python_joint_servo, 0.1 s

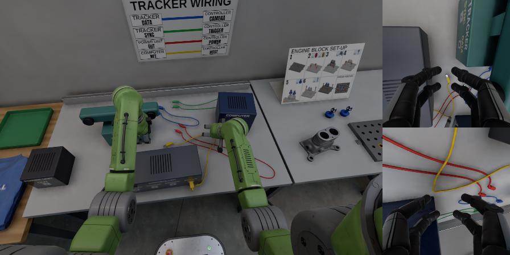R joints 0 -18 49 64 29 -73 -64, 592 -166 917, 54 13 -83, 7 98 20, 59, tips 18 -37 147, 18 37 147, -18 21 146, -18 -21 146. L joints -7 1 42 74 52 -140 -119, 545 143 1006, 13 0 -99, 99 0 13, 18, tips 18 17 146, 18 -17 147, -18 -18 147, -18 18 147. Torso joints 833. Base. Head -6 55. Camera 105 -8 1669, 57 -6 -82, -11 -99 0
right.servo_j([0.000, -0.315, 0.862, 1.114, 0.498, -1.274, -1.113])
right.gripper.move(0.059)
right.move_thumb(0.018, -0.037, 0.147)
right.move_index(0.018, 0.037, 0.147)
right.move_middle(-0.018, 0.021, 0.146)
right.move_ring(-0.018, -0.021, 0.146)
left.servo_j([-0.127, 0.016, 0.732, 1.285, 0.914, -2.436, -2.085])
left.gripper.move(0.018)
left.move_thumb(0.018, 0.017, 0.146)
left.move_index(0.018, -0.017, 0.147)
left.move_middle(-0.018, -0.018, 0.147)
left.move_ring(-0.018, 0.018, 0.147)
torso.move(0.833)
base.move(0.000, 0.000, 0.000)
head.move(-0.106, 0.958)

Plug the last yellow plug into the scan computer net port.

right.servo_j([0.063, -0.335, 0.902, 1.126, 0.673, -1.368, -1.192])
right.move_index(0.018, 0.038, 0.147)
right.move_ring(-0.018, -0.022, 0.146)
left.servo_j([-0.186, 0.083, 0.765, 1.158, 0.923, -2.483, -1.906])
left.gripper.move(0.019)
left.move_middle(-0.018, -0.019, 0.146)
head.move(-0.106, 0.957)
